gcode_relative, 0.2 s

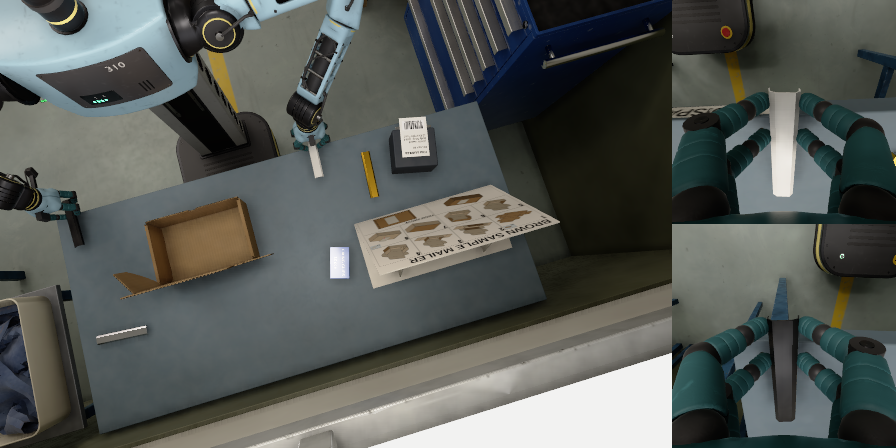R 212 -362 28, 0 0 -100, -5 100 0, 22, tips 18 -19 130, 19 19 131, -19 19 131, -19 -19 131. L 213 360 29, 1 0 -100, 6 100 0, 22, tips 19 19 130, 19 -19 131, -19 -19 131, -19 19 131. Base. Camera 601 321 1110, -12 4 -99, 28 96 0

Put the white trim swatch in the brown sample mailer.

T1 G91 G1 X25.6 Y7.1 Z3.0 A0.0 B0.0 C0.0 S6.9
T2 G91 G1 X26.8 Y-7.2 Z2.8 A0.0 B0.0 C0.0 S6.7
